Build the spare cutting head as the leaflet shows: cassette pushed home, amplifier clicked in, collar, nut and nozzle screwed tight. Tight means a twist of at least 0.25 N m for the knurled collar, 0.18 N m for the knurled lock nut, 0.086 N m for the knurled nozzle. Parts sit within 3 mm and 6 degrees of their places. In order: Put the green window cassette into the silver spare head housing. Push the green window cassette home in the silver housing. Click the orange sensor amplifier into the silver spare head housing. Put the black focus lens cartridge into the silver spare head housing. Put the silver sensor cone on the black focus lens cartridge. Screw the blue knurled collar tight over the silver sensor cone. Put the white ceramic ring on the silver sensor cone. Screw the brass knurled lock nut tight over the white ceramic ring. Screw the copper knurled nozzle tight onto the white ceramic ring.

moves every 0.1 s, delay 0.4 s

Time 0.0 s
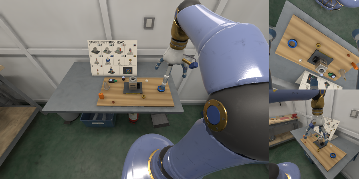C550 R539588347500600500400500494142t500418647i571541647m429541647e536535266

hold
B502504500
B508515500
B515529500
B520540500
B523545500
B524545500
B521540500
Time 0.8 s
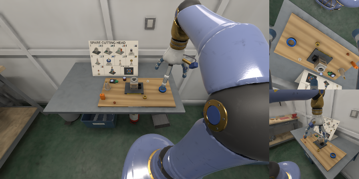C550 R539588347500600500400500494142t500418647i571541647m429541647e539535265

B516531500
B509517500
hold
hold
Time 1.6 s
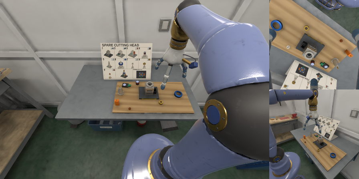C550 R539588347500600500400500494142t500418647i571541647m429541647e536535266

R494506506t500506500i495497500m505497500
R487512513500501500500t500512500i490494500m510494500
R479520521500502500500i490494500m510494500
R472526527500502500500t500509499i491495499m509495499
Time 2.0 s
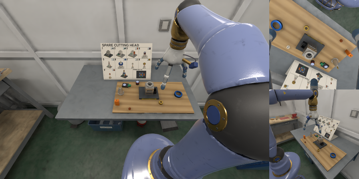C550 R539588348500600500400500494142t500418647i571541647m429541647e536535266

R468530531500502500500t500506500i491495500m509495500
R467532533501502500500t500506500i490495500m510495500
R466534533501503501500t500506500i490494500m510494500
R466536532501503501500t500507500i490494500m510494500
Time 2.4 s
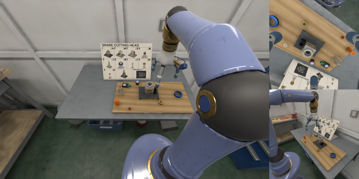C550 R531596355500600499400500496122t500430647i560534647m440534647e535535275

R467537534t500507500i490494500m510494500
R468537535501502500500t500508500i490494500m510494500
R468538534501503500500t500508500i490494500m510494500
R469539533502503501500t500509500i490494500m510494500
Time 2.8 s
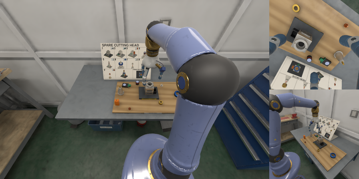C550 R516611369500600499400500500099t500438647i548528647m452528647e531539291

R470539532502502501500t500509500i495497500m505497500
R471538530501502501500t500509500i495498500m505498500
R471537527501502501500t500512500i496498500m504498500
R473534524502502500500t500503500i495497499m505497499
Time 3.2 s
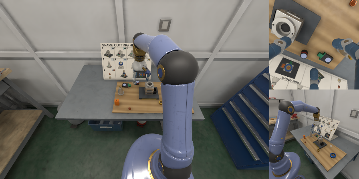C550 R502628384500600499400500503076t500448647i537521647m463521647e524548308

R480525519502502500500t500514497i480488493m520488493
R488516514t500503500i499500500m501500500
R495508507t500510498i492495498m508495498
Rt500499501i509505503m491505503
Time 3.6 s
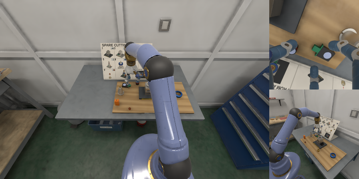C550 R489644395500600499400500506060t500460647i532518647m468518647e517561322

Rt500499501
Ri507504502
hold
Rm498501500
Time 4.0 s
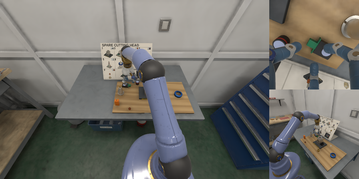C550 R486648399500600500400500507045t500467646i525515645m474515645e514566325

R500504501
R500511501500501500500
R499517501
R499519500
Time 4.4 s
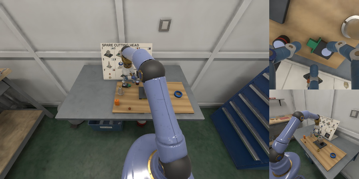C550 R486648399500600500400500507055t500464647i531518647m469518647e515566325

R499517500
R500512500
R500507501
hold
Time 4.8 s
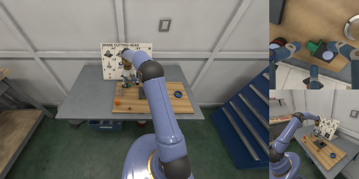C550 R486655399500600500400500508055t500464647i531518647m469518646e514568327

hold
Rt500503500i497498500m502499500
Rt500505500i495497500m504498500
Rt500505500
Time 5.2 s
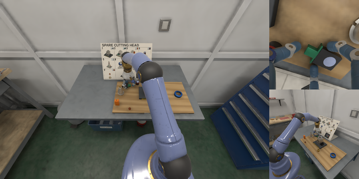C550 R486658399500600500400500508055t500464647i531518647m469518646e514569328

Rt500505500i495497500m504498500
Rt500505500i495497500m504498500
Rt500505500i495497500m504498500
Rt500505500i499500500m499500500
Rt500501500i497499499m501499500
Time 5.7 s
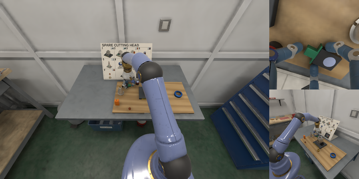C550 R486658399500600500400500508047t500469647i527515647m472516646e514569328

Rt500511496i484492493m515492494
Rt500519490i472484484m528484485
Rt500527486i465481477m536480478
Rt500523488m535483479
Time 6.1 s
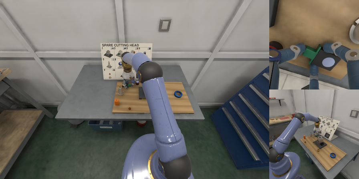C550 R486658399500600500400500508041t500474647i525514648m473515647e514569328

Rm534484480
hold
Rm533485480
R501499499
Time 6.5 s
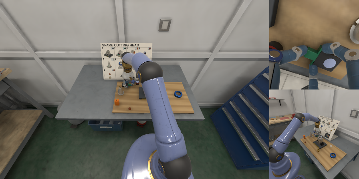C550 R486658399500600500400500508033t500478645i522512646m475512645e514569328

R501492498500501500500
R503485496500503500500
R508483487500510500500i466484478m534486480
R514485476499518500500
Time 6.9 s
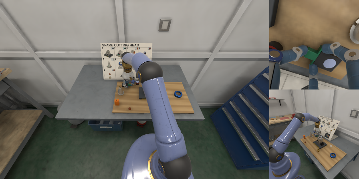C550 R486658399500600500400500508033t500478645i522511646m476512645e514569327

R519485468499524500500
R523484464500527500500
R524482461500528500500
R524481461499528500500i465485478m534486480
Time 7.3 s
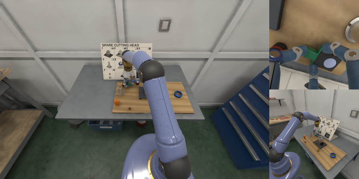C550 R489652394500600500403500523034t500478645i523511646m476513645e516562322

R523483461499528500500
R521484460499529500500
R522483459499529500500
R525484461498528500500
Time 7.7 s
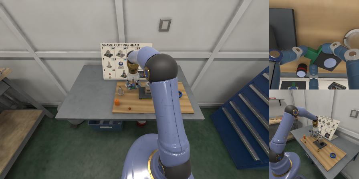C550 R498646380500600501417499556034t500478645i523511646m476513645e520548306

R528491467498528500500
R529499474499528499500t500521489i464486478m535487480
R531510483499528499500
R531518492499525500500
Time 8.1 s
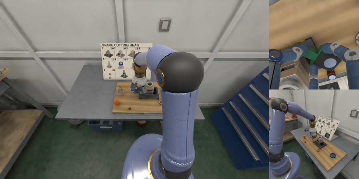C550 R508639363499600501448499585034t500478645i523511646m476513645e527539289

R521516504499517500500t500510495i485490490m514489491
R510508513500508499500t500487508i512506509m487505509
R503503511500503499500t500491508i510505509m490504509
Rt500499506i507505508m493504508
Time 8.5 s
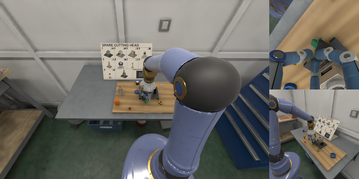C550 R523642353499600500492500600000t500493638i504503637m494506637e530537283

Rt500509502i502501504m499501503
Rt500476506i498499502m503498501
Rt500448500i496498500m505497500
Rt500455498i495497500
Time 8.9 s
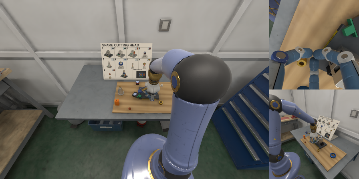C550 R525644357500600500500500600015t500485646i513507645m485509646e529538288

R495498500500495499500t500508497i503502500m498501500
R487497501500487496500t500531497i509505500m492504500
R478495502500479493500t500524498i515509499m487507499
R471494503499473491500t500502498i517510500m484509500
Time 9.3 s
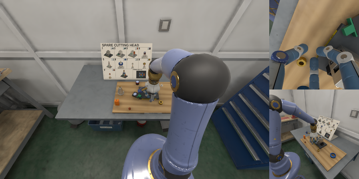C550 R525644356500600500499500600035t500447649i510506647m489507647e529538288

R469496506498469490500t500491499i514508500m486508500
R471500511497468490500
R476505517496468490500
R480508522495468490500t500499500e477514523
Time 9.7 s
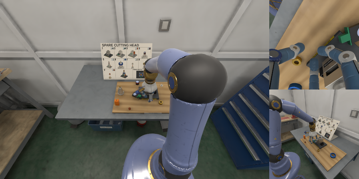C550 R519642357507600501476501597030t500474647i519511646m481511646e526539288

R485510522495472491500
R489509518496479492500
R494506512498487495500
R497503505499494498500
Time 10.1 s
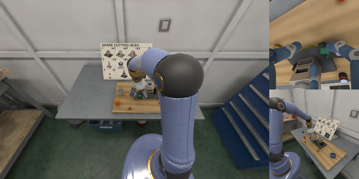C550 R507643363522598502435513575053t500465647i530517647m470517647e518543296

R499500501
hold
hold
R503506499500500501500
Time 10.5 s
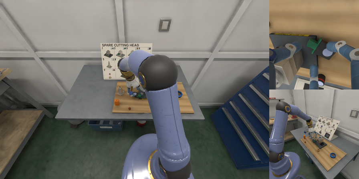C550 R503646369531595504418524553054t500465647i530517647m469517647e513547302

R506513499499500502500
R507516499
R506516500
R504513501
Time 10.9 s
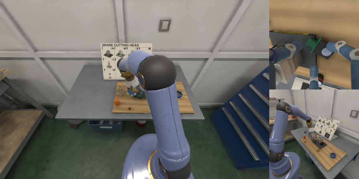C550 R504647369530595504418524552054t500465647i530517647m469517647e513547302

R502508501
R501504500
hold
hold
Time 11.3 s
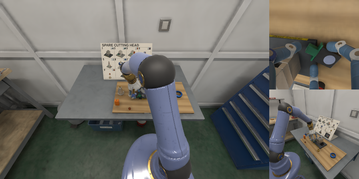C550 R506654370529596503418523552054t500465647i530517647m469517647e513549304

Rt500503500i497498500m503499500
Rt500505500i495497500m505498500
Rt500505500
Rt500505500i495497500m504497500
Rt500505500i495497500m504497500
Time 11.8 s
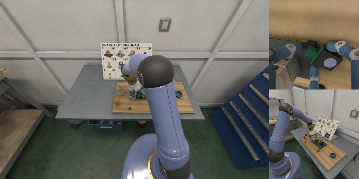C550 R506655369529596503418523552053t500465647i530517647m470517647e513549305

Rt500505500i499500500m500499500
Rt500505500
Rt500505500
Rt500505500
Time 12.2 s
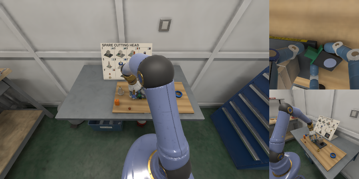C550 R506655369529596503418523552042t500472647i525514647m474515647e513549305

Rt500505498i492495497m508496497
Rt500513493i479488490m522488490
Rt500522487i468481480m533481481
Rt500525486i466481478m534481479
R500498500t500524487
